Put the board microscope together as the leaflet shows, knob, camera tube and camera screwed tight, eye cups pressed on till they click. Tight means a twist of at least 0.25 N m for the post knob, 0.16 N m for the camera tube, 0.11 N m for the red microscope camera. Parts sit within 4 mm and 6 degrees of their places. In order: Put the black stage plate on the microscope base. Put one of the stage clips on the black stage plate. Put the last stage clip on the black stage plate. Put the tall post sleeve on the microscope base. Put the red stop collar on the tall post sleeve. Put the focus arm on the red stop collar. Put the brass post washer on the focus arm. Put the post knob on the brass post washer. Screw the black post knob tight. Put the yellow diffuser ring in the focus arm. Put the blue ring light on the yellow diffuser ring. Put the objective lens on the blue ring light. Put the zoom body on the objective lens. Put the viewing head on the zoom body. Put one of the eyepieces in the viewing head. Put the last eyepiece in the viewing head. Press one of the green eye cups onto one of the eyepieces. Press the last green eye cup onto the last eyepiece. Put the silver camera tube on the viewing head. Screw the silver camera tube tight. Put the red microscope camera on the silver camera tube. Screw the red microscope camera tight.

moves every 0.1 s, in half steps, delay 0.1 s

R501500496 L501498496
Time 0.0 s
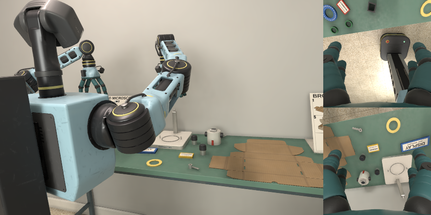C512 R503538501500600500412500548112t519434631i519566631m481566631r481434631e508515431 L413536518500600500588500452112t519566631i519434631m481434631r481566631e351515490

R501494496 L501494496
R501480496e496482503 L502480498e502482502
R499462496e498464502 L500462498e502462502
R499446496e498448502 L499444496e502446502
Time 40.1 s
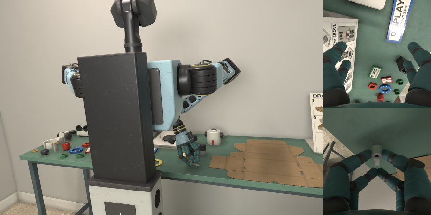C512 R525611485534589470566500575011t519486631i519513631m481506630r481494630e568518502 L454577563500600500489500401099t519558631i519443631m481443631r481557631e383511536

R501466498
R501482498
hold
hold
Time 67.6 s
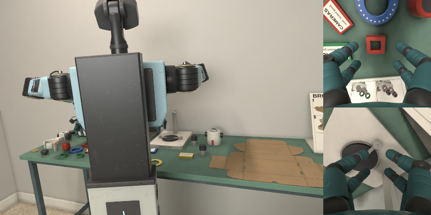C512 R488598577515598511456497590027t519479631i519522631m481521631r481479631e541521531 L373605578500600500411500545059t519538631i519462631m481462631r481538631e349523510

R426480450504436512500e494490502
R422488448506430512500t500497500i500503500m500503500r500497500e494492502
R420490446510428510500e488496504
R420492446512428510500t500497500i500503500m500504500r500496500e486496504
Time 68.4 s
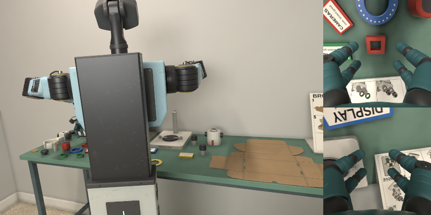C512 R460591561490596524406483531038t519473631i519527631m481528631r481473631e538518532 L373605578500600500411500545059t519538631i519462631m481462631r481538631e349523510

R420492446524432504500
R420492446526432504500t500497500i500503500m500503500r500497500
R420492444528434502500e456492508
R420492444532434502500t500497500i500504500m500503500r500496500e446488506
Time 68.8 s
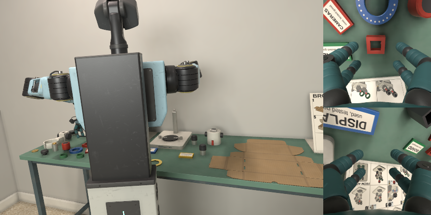C512 R445590552476592531403480487044t519470631i519530631m481530631r481470631e532517533 L373605578500600500411500545059t519538631i519462631m481462631r481538631e349523510

R420492444534436500500r500497500
R422496446536436498500t500497500i500504500m500503500r500497500
R422498450538440498500
R426510458536446498500t500498500
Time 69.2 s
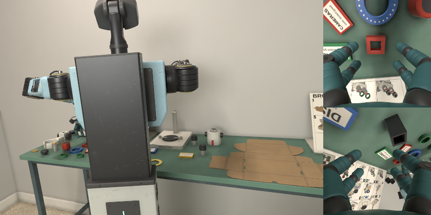C512 R430589542463585537417487446050t519467631i519533631m481533631r481467631e521515534 L373605578500600500411500545059t519538631i519462631m481462631r481538631e349523510

R440526474526462498500i500501500r500499500
R460538494516480500500
R480530502506492500500
hold
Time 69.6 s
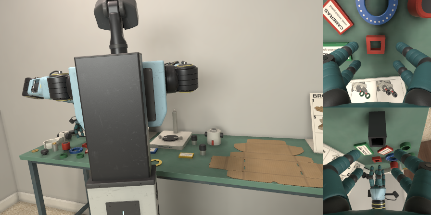C512 R418592537455579540434500425053t519465631i519535631m481534631r481466631e511518534 L373605578500600500411500545059t519538631i519462631m481462631r481538631e349523510

hold
hold
hold
R504518498500502502500
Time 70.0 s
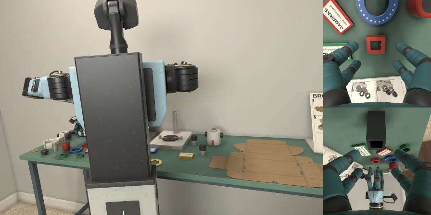C512 R417594538454579540435500424054t519465631i519535631m481534631r481466631e510519534 L373605578500600500411500545059t519538631i519462631m481462631r481538631e349523510

R506538498
R506554498
R506558498
R504550498
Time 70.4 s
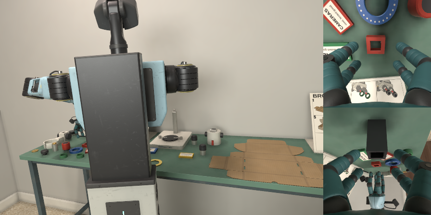C512 R418601538454579541434500425054t519465631i519535631m481534631r481466631e510523534 L373605578500600500411500545059t519538631i519462631m481462631r481538631e349523510

R504540498e490522496
R502522498
hold
hold
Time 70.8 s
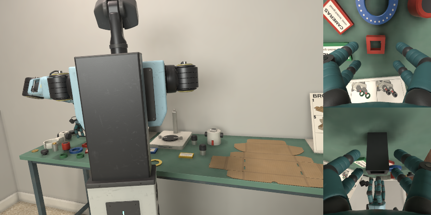C512 R418608538454579541434500425054t519465631i519535631m481534631r481466631e508527533 L373605578500600500411500545059t519538631i519462631m481462631r481538631e349523510

hold
Rt500505500i500495500m500495500r500505500
hold
Rt500505500
Rt500505500i500495500m500496500r500505500
Rt500505500i500495500m500496500r500505500
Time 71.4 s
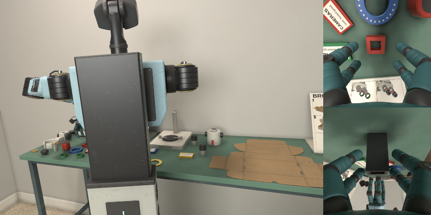C512 R418608538454579541434500425045t519470631i519531631m481530631r481469631e508528533 L373605578500600500411500545059t519538631i519462631m481462631r481538631e349523510

Rt500505500i500495500m500496500
Rt500505500i500495500m500496500r500505500
Rt500505500i500495500m500496500r500505500
Rt500505500i500495500m500496500r500505500
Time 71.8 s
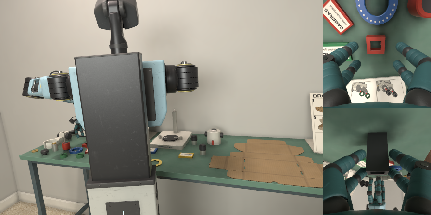C512 R418608538454579541434500425035t519475631i519526631m481526631r481474631e508528533 L373605578500600500411500545059t519538631i519462631m481462631r481538631e349523510

Rt500499500i500501500m500496500r500505500
Rt500503499i500495499m500496499r500504499
R502500498t500508497i500487496m500489497r500511496
Rt500513496i500479493m500482494r500518493
Rt500513496i500479493m500480493r500519493
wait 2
R502492498m500481494
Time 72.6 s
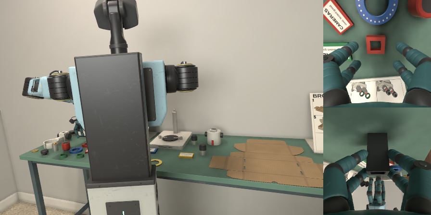C512 R418608538454579541434500425029t519478630i519524631m481524630r481478630e508528533 L373605578500600500411500545059t519538631i519462631m481462631r481538631e349523510

R502480498
R502466498
R502456498
R502452498
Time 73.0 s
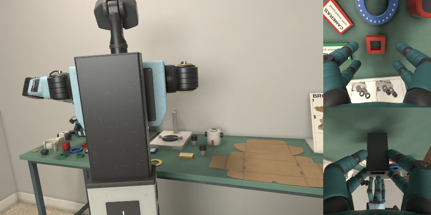C512 R418605538454579541434500425029t519478630i519524631m481524630r481478630e509526533 L373605578500600500411500545059t519538631i519462631m481462631r481538631e349523510

R502454498
R502466498
R500480498
hold
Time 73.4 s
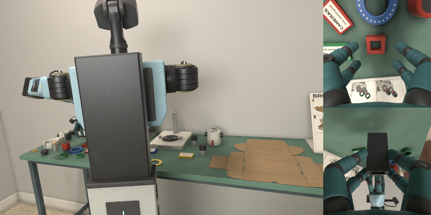C512 R418598538454579541434500425029t519478630i519524631m481524631r481478630e510521534 L373605578500600500411500545059t519538631i519462631m481462631r481538631e349523510

hold
hold
R514478494500502500500
R528456494500506500500
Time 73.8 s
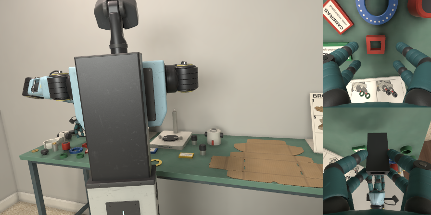C512 R418597538454579541434500425029t519478630i519524631m481524630r481478630e510521534 L373605578500600500411500545059t519538631i519462631m481462631r481538631e349523510

R552442508496514498500
R570442528494522498500e556452500
R584450546492530496500
R590456554492534496500
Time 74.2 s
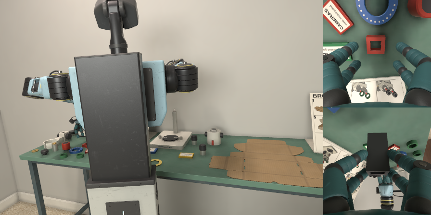C512 R427587540458580543427499431029t519478630i519524631m481524630r481478630e517515534 L373605578500600500411500545059t519538631i519462631m481462631r481538631e349523510

R592458556492534494500
R592458558492536494500
R592458558494536496500
R594460558496536496500
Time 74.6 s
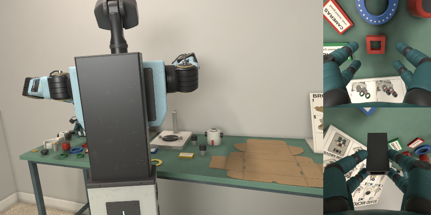C512 R444580551470583546414498448029t519478630i519524631m481523630r481478630e530508533 L373605578500600500411500545059t519538631i519462631m481462631r481538631e349523510

R594460558496536496500e560474478
R594460558498536496500e556472476
R592458558498536496500
R592458558500538496500
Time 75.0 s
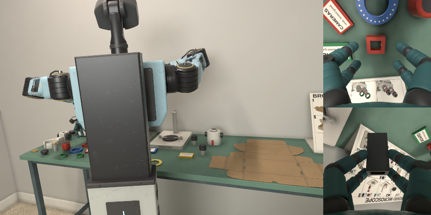C512 R460573561482585550405498468029t519478630i519524631m481523630r481478630e542504529 L373605578500600500411500545059t519538631i519462631m481462631r481538631e349523510

R592458558502538498500
R594460560504538498500
R594460560504536498500
R594460558504536498500
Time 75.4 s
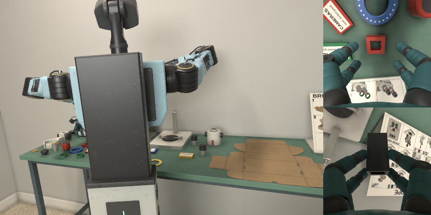C512 R476566572494585553401500490029t519478630i519524631m481523630r481478630e551501524 L373605578500600500411500545059t519538631i519462631m481462631r481538631e349523510

R594460558506536498500e528488478
R592458556508536498500e524488480
R592458556510536498500e520490482
R590462556510536498500e518494486
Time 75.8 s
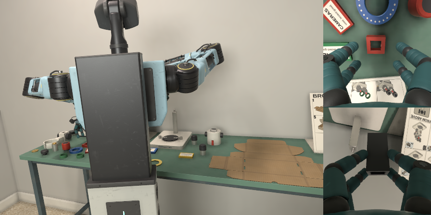C512 R491560582505583555400500509029t519478630i519524631m481523630r481478630e557499520 L373605578500600500411500545059t519538631i519462631m481462631r481538631e349523510

R588472558510534500500e514500490
R580486556510530500500e508504496
R558508546508520500500
R534526534
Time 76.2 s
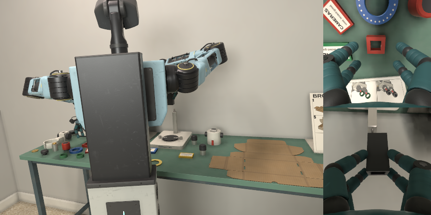C512 R508555593518580558405499531029t519478630i519524631m481523630r481478630e560499517 L373605578500600500411500545059t519538631i519462631m481462631r481538631e349523510

R516524518
R506514506
hold
hold
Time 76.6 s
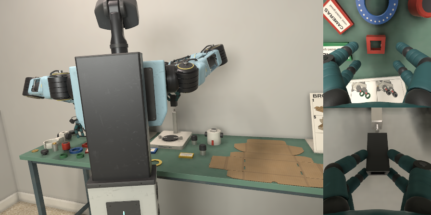C512 R511558597519579558406499533029t519478630i519524631m481523630r481478630e560501518 L373605578500600500411500545059t519538631i519462631m481462631r481538631e349523510

hold
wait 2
R498498498
hold
hold
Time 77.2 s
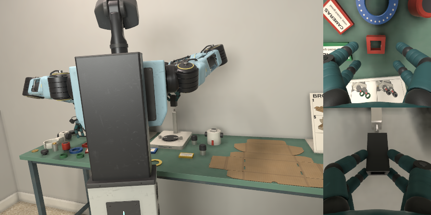C512 R511558597519579558406499533029t519478630i519524631m481523630r481478630e560501518 L373605578500600500411500545059t519538631i519462631m481462631r481538631e349523510

hold
R502516496
R504530496
R504540496498502500500
R504536498
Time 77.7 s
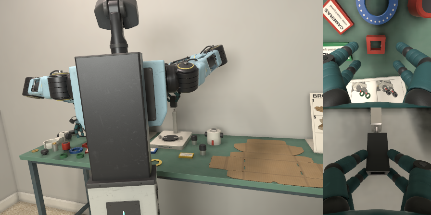C512 R511561597519579558406499533029t519478630i519524631m481523630r481478630e560502519 L373605578500600500411500545059t519538631i519462631m481462631r481538631e349523510

R502536498
R502536498
R502546498
R502560496e490522512
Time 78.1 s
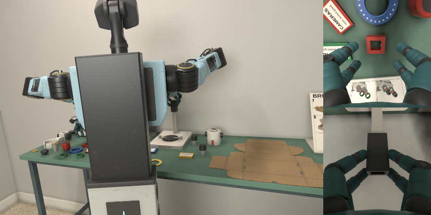C512 R511568597520579557406499534029t519478630i519524631m481524630r481478630e559505520 L373605578500600500411500545059t519538631i519462631m481462631r481538631e349523510

R502572496e488526514
R500580496e488532514
R500582496e484534516
R502582498
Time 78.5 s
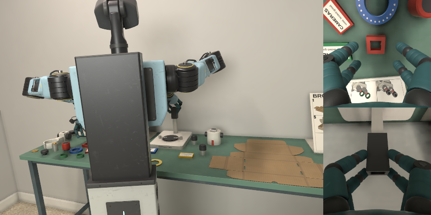C512 R511580597520579557406499534029t519478630i519524631m481524630r481478630e558509522 L373605578500600500411500545059t519538631i519462631m481462631r481538631e349523510

R502582498
R502580496
R502570496
R502556496
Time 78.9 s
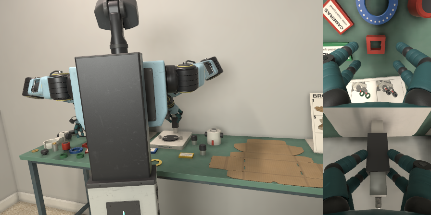C512 R511595597520579557406499534029t519478630i519524631m481524631r481478630e555516524 L373605578500600500411500545059t519538631i519462631m481462631r481538631e349523510

R502534496
hold
hold
R502500498
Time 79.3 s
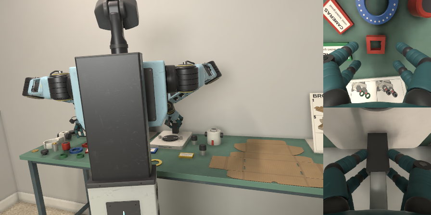C512 R511602597520579557406499534029t519478630i519524631m481524631r481478630e554520525 L373605578500600500411500545059t519538631i519462631m481462631r481538631e349523510

hold
Rt500508498i500484495m500485495r500513496
Rt500503500i500495499m500495499r500505499
Rt500499500i500501500m500501500r500499500
Rt500497500i500503500m500503500r500497500
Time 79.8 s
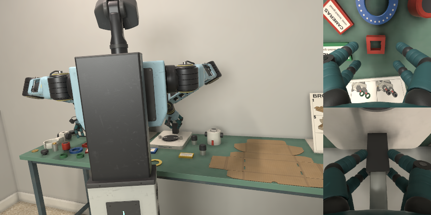C512 R511602597520579557406499534030t519478631i519524631m481524631r481478631e554520525 L373605578500600500411500545059t519538631i519462631m481462631r481538631e349523510

Rt500495500i500505500m500505500r500495500
Rt500490500i500509500m500509500r500489500
Ri500507500r500491500
Rm500504500r500494500
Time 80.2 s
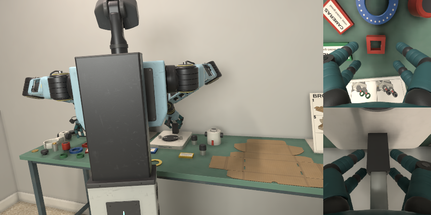C512 R511602597520579557406499534044t519471631i519530631m481530631r481471631e554520525 L373605578500600500411500545059t519538631i519462631m481462631r481538631e349523510

Rt500498500i500501500
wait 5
R500496496
R496480484
R492462472
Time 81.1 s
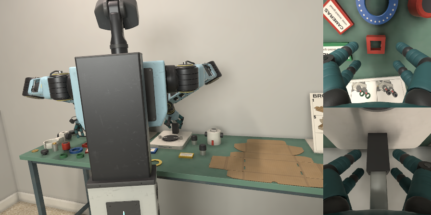C512 R511602597520579557406499534050t519467631i519533631m481533631r481468631e554520525 L373605578500600500411500545059t519538631i519462631m481462631r481538631e349523510

R490450464
R488452462e514470490
R492466474
R496484486500500498500
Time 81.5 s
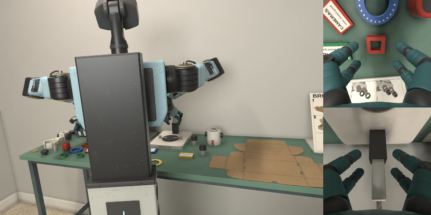C512 R510595592520579558406499534050t519467631i519533631m481533631r481468631e557516524 L373605578500600500411500545059t519538631i519462631m481462631r481538631e349523510

hold
hold
hold
R498478488498500502500
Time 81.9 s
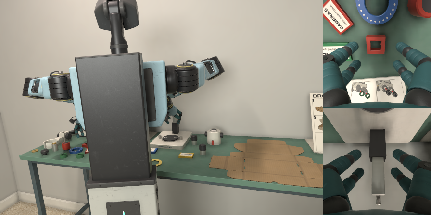C512 R509593590520579558406500533050t519467631i519533631m481533631r481468631e557515523 L373605578500600500411500545059t519538631i519462631m481462631r481538631e349523510

R498454474496500502500
R506434452488500504500
R520428432480500506500
R540440416472500510500
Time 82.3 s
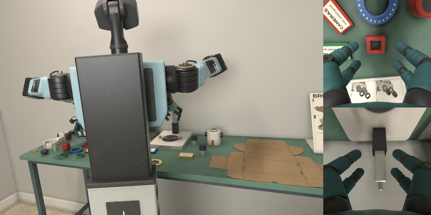C512 R509585585519582554406500533050t519467631i519533631m481533631r481468631e560512521 L373605578500600500411500545059t519538631i519462631m481462631r481538631e349523510

R560460408466500512500e574480426
R572480406462500514500e570490420
R576490404460500514500e568504414
R578494404458500514500
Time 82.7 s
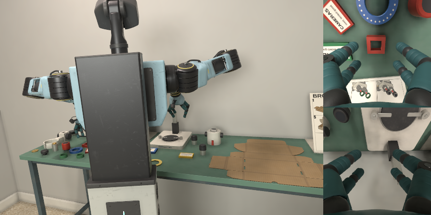C512 R519579569512592537406499533050t519467631i519533631m481533631r481468631e572508509 L373605578500600500411500545059t519538631i519462631m481462631r481538631e349523510

R578494404458500512500
R576494406458502512500
R572494410462502512500
R560496424468500510500
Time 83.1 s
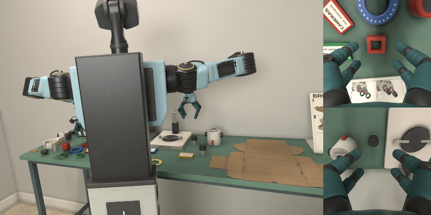C512 R533578552504599514406499533050t519467631i519533631m481533631r481468631e583512492 L373605578500600500411500545059t519538631i519462631m481462631r481538631e349523510

R544498442474500508500
R526498466
hold
hold
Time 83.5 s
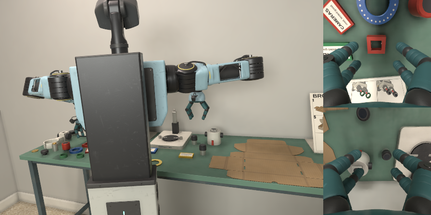C512 R540577543500600502406499534050t519467631i519533631m481533631r481468631e587516481 L373605578500600500411500545059t519538631i519462631m481462631r481538631e349523510

hold
L502518498
L506536498
L506552498
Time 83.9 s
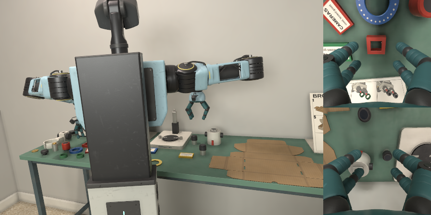C512 R540577542500600500406500534050t519467631i519533631m481533631r481468631e587516481 L373607578500600500411500545059t519538631i519462631m481462631r481538631e350523511

L504556498
L502550498
L500538496
L500522496
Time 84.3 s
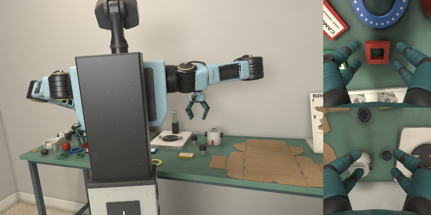C512 R540577542500600500406500534050t519467631i519533631m481533631r481468631e587516481 L374616578500600500411500545059t519538631i519462631m481462631r481538631e352527513

hold
hold
hold
Lt500495500i500505500m500505500r500495500
hold
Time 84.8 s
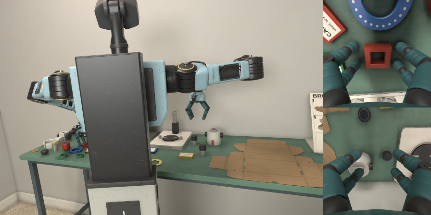C512 R540577542500600500406500534050t519467631i519533631m481533631r481468631e587516481 L374618578500600500411500545059t519538631i519462631m481462631r481538631e352529513

Lt500495500i500505500m500505500r500495500
Lt500495500i500505500m500505500r500495500
Lt500495500i500505500m500505500r500495500
Lt500495500i500505500m500505500r500495500
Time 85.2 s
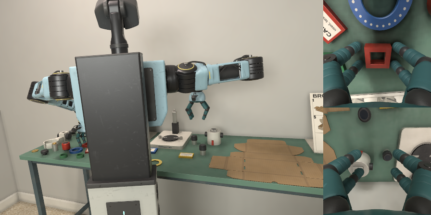C512 R540577542500600500406500534050t519467631i519533631m481533631r481468631e587516481 L374618578500600500411500545048t519531631i519468631m481468631r481532631e352529513

Lt500495500i500505500m500505500r500495500
Lt500495500i500505500m500505500r500495500
Lt500500501i500501500m500505500r500495500
Lt500497499i500505499m500505499r500495499
Lt500492498i500513497m500512497r500488497
Lt500487496i500520494m500519494r500481494
Lt500487496i500521493m500521493r500480493
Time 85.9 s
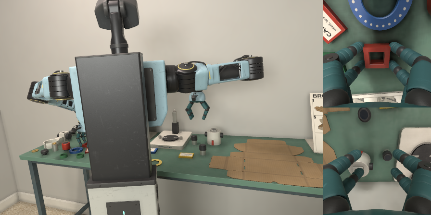C512 R540577542500600500406500534050t519467631i519533631m481533631r481468631e587516481 L374618578500600500411500545039t519527631i519472631m481473631r481527631e352529513

Lr500480494
L500496498i500520494m500520494
L500486498
L500474500
L500460500
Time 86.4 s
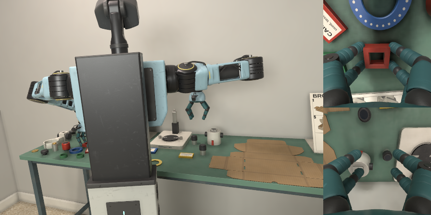C512 R540577542500600500406500534050t519467631i519533631m481533631r481468631e587516481 L374617578500600500411500545037t519526630i519473631m481473631r481526631e352528513

L500452498e492474494
L500452498
L500458498
L500474498
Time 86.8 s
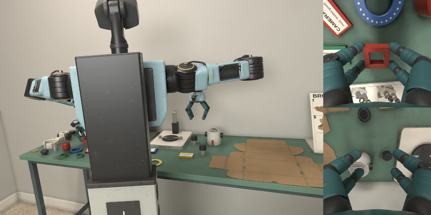C512 R540577542500600500406500534050t519467631i519533631m481533631r481468631e587516481 L374609578500600500411500545037t519526630i519473631m481473631r481526631e351525511

L500486498
hold
L500498498
hold
L500496498
L504474494
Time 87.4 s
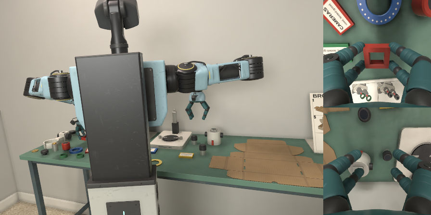C512 R540577542500600500406500534050t519467631i519533631m481533631r481468631e587516481 L374607578500600500411500545037t519526630i519473631m481473631r481526631e350523511

L512450486
L534438468
L554440446
L572448430
